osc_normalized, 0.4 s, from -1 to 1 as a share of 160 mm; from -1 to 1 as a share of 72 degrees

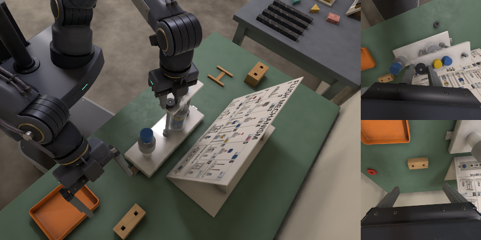R 553 -228 183, 56 -8 -83, 15 99 0, 110. L 555 42 227, 0 0 -100, 54 84 0, 33. Base. Camera 714 -297 758, -17 49 -86, 86 50 11

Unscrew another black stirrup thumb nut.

[0.000, 0.000, 0.000, 0.000, 0.000, 0.000, -1.00, 0.000, 0.000, 0.000, -0.001, 0.001, -0.712, 0.40, 0.000, 0.000, 0.000]
